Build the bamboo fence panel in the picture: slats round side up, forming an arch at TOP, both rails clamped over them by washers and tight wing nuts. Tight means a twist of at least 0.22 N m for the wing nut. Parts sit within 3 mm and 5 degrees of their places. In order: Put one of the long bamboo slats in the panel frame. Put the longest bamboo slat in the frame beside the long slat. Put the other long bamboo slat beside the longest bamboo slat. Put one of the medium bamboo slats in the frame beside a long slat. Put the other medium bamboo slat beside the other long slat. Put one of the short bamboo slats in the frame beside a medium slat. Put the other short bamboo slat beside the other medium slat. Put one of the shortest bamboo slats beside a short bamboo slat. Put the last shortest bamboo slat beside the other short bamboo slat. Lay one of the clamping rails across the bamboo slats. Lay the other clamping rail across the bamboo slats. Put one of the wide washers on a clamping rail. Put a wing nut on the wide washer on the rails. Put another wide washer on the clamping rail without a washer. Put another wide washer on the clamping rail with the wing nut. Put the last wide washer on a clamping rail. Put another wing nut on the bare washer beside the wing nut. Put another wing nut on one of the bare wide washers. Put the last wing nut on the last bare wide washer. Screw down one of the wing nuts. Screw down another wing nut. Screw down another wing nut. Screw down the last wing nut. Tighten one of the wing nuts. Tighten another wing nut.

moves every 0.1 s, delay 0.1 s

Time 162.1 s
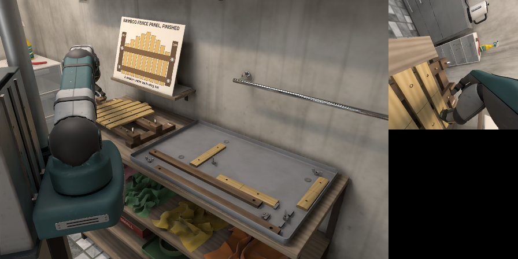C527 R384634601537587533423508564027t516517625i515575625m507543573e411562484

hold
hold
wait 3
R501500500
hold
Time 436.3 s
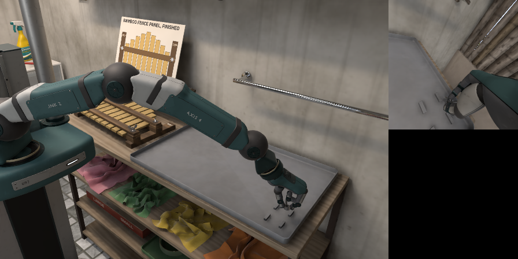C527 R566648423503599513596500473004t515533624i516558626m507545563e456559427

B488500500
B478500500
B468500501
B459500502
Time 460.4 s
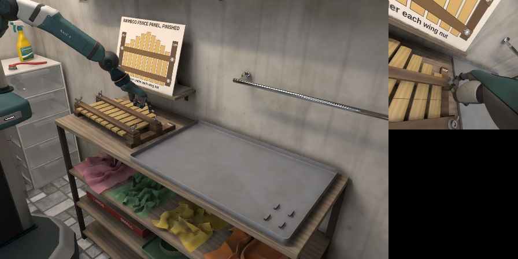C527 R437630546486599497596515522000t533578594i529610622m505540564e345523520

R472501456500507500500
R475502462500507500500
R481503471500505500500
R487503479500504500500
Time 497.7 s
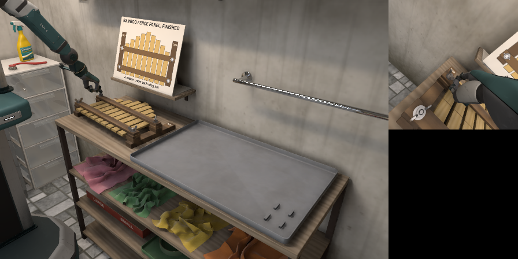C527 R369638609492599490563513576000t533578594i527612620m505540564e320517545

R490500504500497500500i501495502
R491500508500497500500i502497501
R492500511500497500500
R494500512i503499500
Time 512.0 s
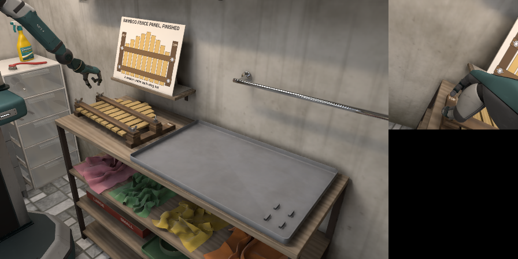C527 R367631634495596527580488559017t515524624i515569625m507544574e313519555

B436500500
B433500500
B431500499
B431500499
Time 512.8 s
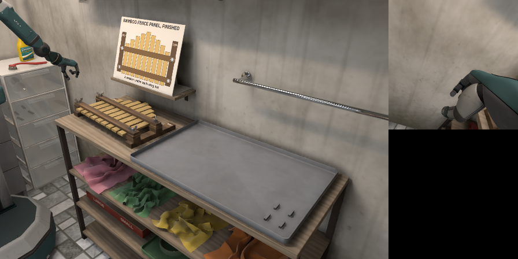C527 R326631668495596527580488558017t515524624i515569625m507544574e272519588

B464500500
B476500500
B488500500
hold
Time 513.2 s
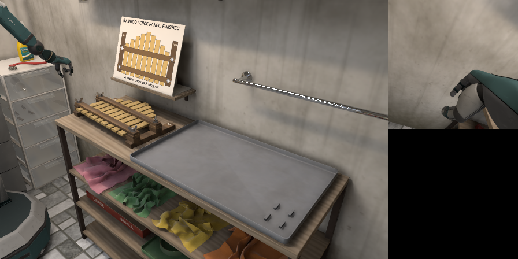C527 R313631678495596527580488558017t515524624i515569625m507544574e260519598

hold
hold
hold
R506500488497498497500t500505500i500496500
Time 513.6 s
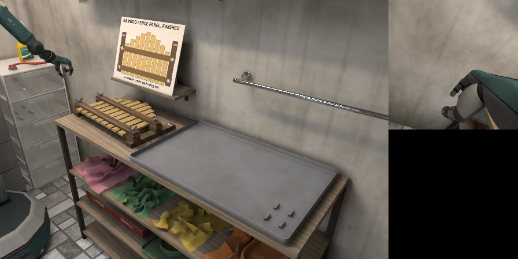C527 R313631678495596527580488558017t515524624i515569625m507544574e259519598

R514500474493495493500
R521499461489493490500i500496500
R525499454486492489500t500503499i500497499
R528500450485491489500t500508498i501492498m500500498
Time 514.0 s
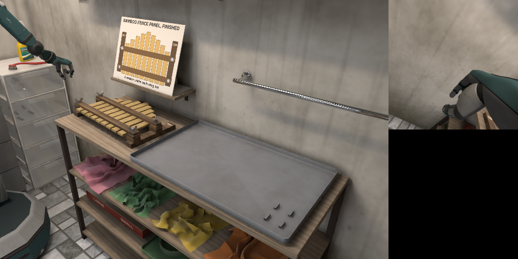C527 R320631666503599516574487566011t515529624i515565625m507544574e260517595

R529500449484491489500t500502500i500498500m499500500
R529500449484491490500t500505499i500495499m500500499
R529500448484491490500t501509498i501491498m500500497
R529501447484491491500t500496501i500503501m500500501
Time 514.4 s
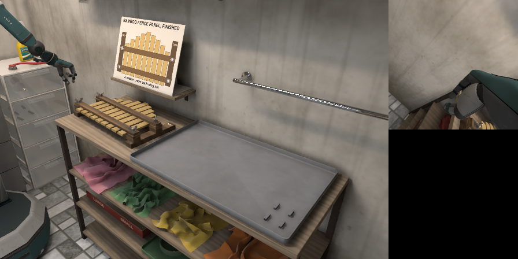C527 R332631645518598496563492577003t516534623i516560624m506543573e262515587

R530502447483491492500i499506502
R530502448483490493500
R529502449483490493500
R526501453485492494500
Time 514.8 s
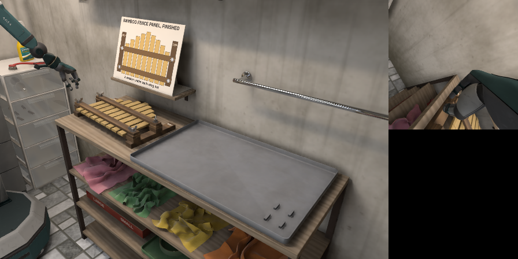C527 R344632624531592477552504586009t515530624i515564626m506543574e266514581

R522502459488493496500
R517503469490495497500
R513503477493496498500
R507501487496498499500
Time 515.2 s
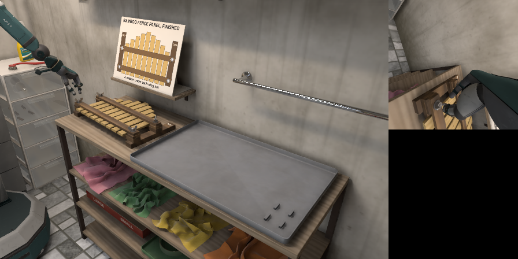C527 R352633609539586466544516589009t515529625i515564626m506544574e269515577

R503500494
hold
hold
R500506499
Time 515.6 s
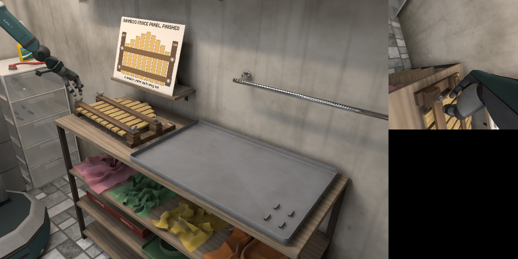C527 R354633607539585464543517589009t515529625i515564626m506544574e270515576

R500511498500500499500
R500514499
R500513500
R499510500
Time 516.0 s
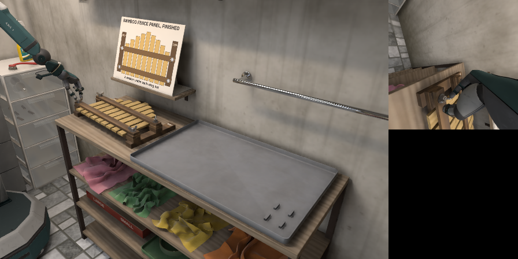C527 R354637607540584464543517589010t515529625i515564626m506544574e273517577

R500507500501501501500
R501503500504508506500
R503500500507515510500
R503499499509519511500
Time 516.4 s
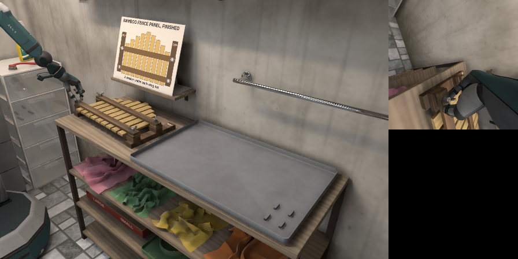C527 R354640607533588465549516586010t515529625i515564626m506544574e275518578

R503499499510521511500
R503499498510522510500
R503499498510522509500t500502500
R503499498510521508500t500502499
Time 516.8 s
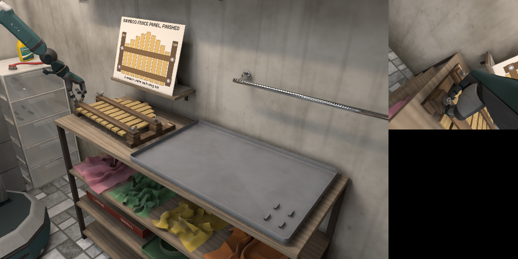C527 R354640607509595471570514570011t515528625i515564626m506544574e276519577

R502499498510522507500
R502499497510522506500t501502499i500500499
R502499497510522505500
R502500497511522505500
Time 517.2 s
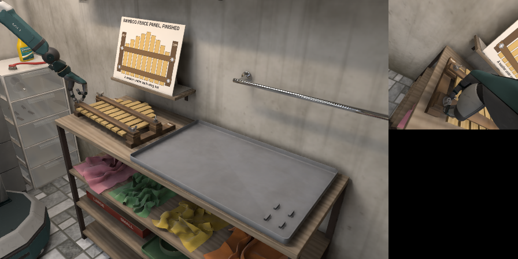C527 R354640606492599485587514548010t514529624i515564625m506544574e277520576

R501500497511523504500
R501500496511523503500t501505499i500496499m500500499
R501499496511522502500t502508498i501492498m500500497
R500499496512522502500
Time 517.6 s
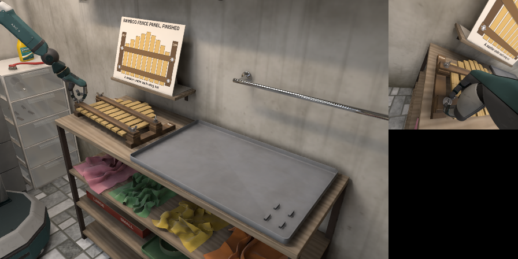C527 R354640606485599505597514519008t514530624i515563625m506544574e278520575

R499500496512522501500t501503500i500498500m500500497
R499501496513522501500t501501500m500500497
R499501497513521500500t501500500m500500497
R498501497514521499500t501501500m500500497
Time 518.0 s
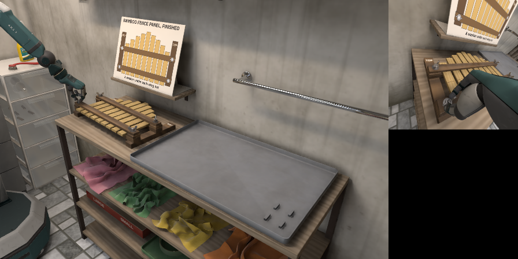C527 R354640606489596527599514491005t514533624i516561624m506544570e277519574

R498501496514521499500
R498501496515520499500
R498501497514518498500m500500501
R499501498509512499500t502500500i500500501
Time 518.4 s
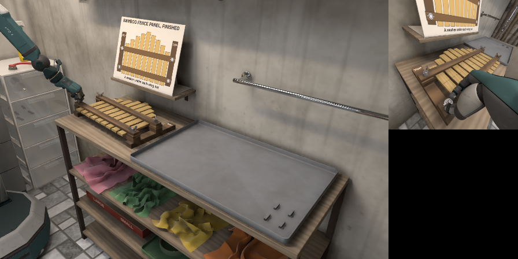C527 R354640606501588548592517466005t514532624i516561625m506544567e277518573

Rm500500502
Rm500500502
R500500499t501499500i499501499m500500502
Rm500500502
Ri500501500m500500502
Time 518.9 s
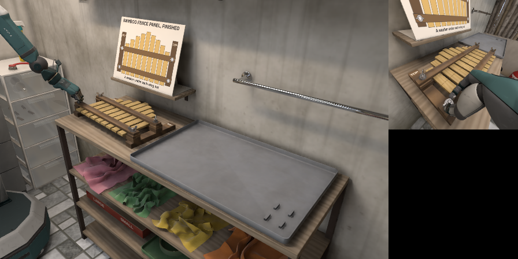C527 R354640605505585552590519460006t514532624i516562625m506544570e277518572

R500500500499498500500t501499500
R501499501492489501500i500501500m500500502
R502498503484479502500t501495501i500504500
R502496503482476502500t500494501i499506500m500500502
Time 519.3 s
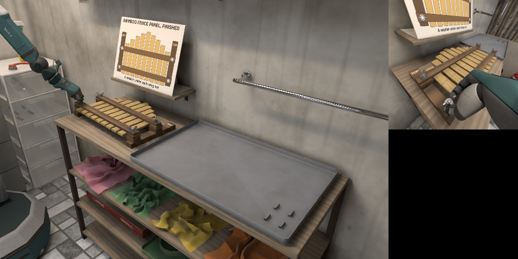C527 R354640605502588548592518465008t515531624i516563625m507544572e277518573

R502493503485478501500
R501488502490485501500t500497500
R500484501494491500500i500501500
R500483501498496500500
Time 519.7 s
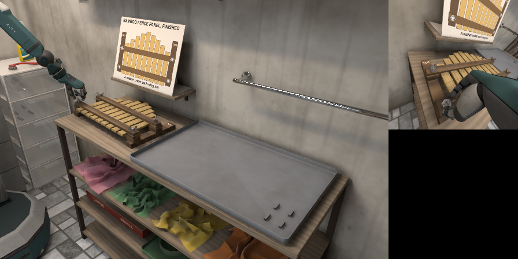C527 R354638606489596527598515490016t515525625i515569625m507544574e276518573

R500484501
R500489500
hold
hold
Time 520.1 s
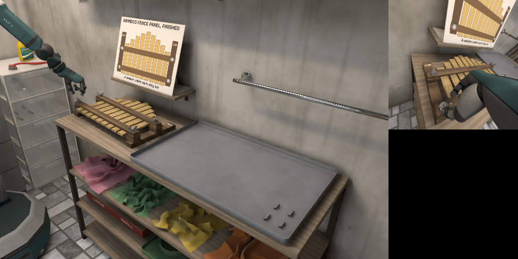C527 R354631606488596525599514493017t515525624i515569625m507544574e272515572

hold
Rt504501500i500504500m500500501
Rt528513498i500522499m499500514
Rt547534486i503546492m497529546
Rt547552469i507562478m495581545
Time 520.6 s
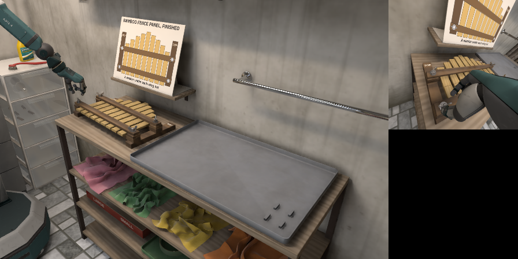C527 R354631606488596525599514493017t522527625i515575625m506543577e272515572

Rt522561457i508548477m499602516
Rt496551460i508526483m501579487
Rt486532475i506509492
Rt489513490i504502499m501508494
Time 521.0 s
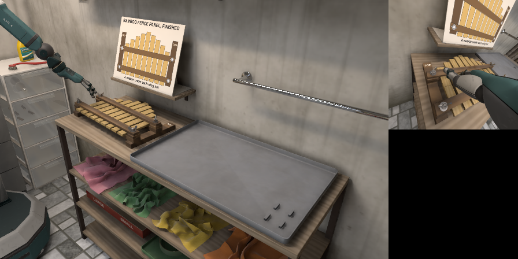C527 R354631606488596525599514493033t568590584i523636604m504639615e272515572

Rt495498505i502494506m500481511
Rt494488514i502484513m500424514
Rt486481518i502479515m501396476
Rt478480516i502478513m501419442
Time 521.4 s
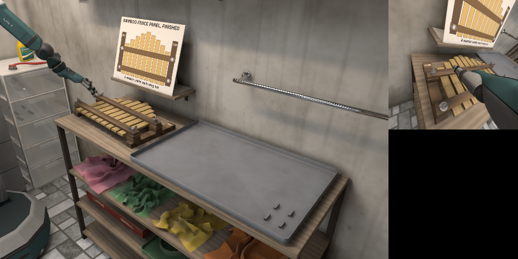C527 R354631606488596525599514493013t556599581i527632608m504621623e272515572

Rt482485510
Rt489493503i500492504m500496472
Rt496498498m500501493
Rt499499499m500500498
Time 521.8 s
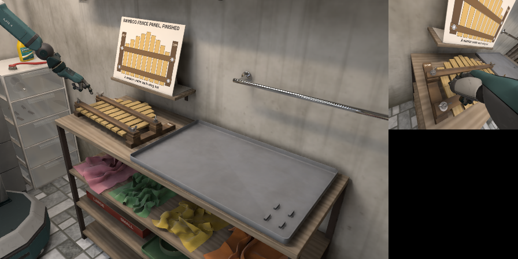C527 R354631606488596525599514493000t534579596i529611621m505540566e272515572

R496500498498497500500t500499499i500499500
R488499495495492500500m500500499
R480499491492487499500
R473500488490482498500
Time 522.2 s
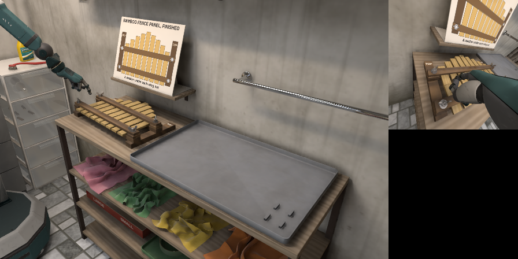C527 R352631605487597521599514498000t533579594i529610621m505540564e271515571

R471500487489481498500
R473501488490482499500
R478501491492486500500
R484502494494489500500
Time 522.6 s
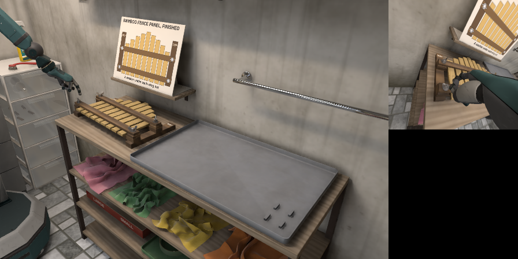C527 R343631599487599506598512518000t533579594i529610621m505540564e265511569

R490501496496493500500
R496500498
hold
hold
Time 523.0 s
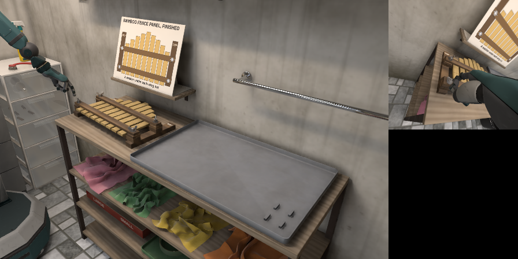C527 R337632596487599496594513530000t533579594i529610621m505540564e262509569

R500508500
R499514500
R500516500
R500513500
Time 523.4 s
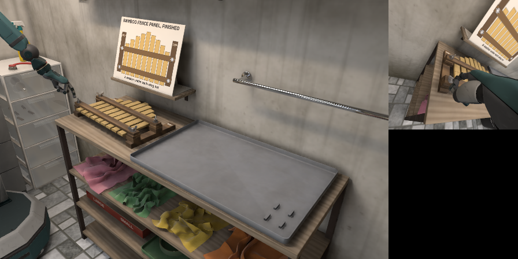C527 R337635596487599496594514530000t533579594i529610621m505540564e264511569

R498508503500499500500
R497504507500498500500
R499502509500498500500
R503501510500498500500
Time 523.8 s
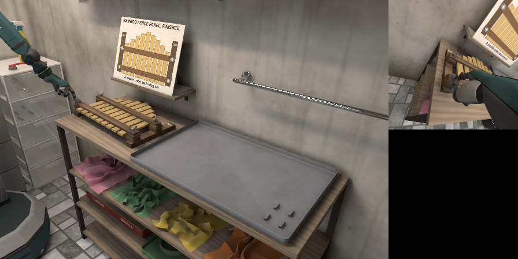C527 R336639598487599496594514531000t533579594i529610621m505540564e267512571

R506500509500498500500
R508499509
R510499507
R510500506
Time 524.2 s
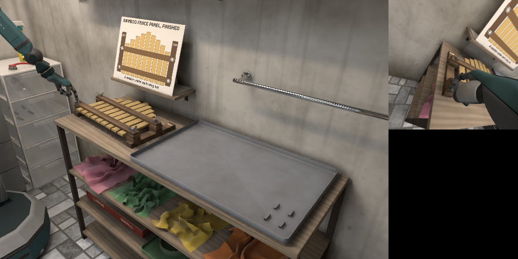C527 R338639601487599495593514533000t533579594i528607622m505540564e268513572

R511500503500500500500
R510500500i501505499
R509499496500501500500i500505498
R506500494500502500500i500506498
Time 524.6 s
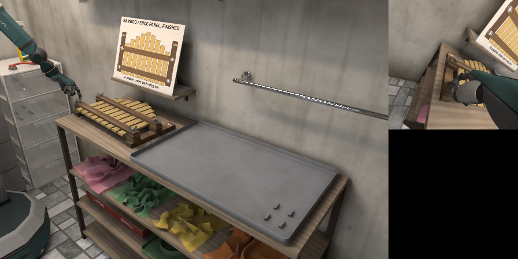C527 R342639603486599495593514534000t533579594i529607622m505540564e271515573

R504500495
R502499496i499505498
R500497498
R499495500i498503499
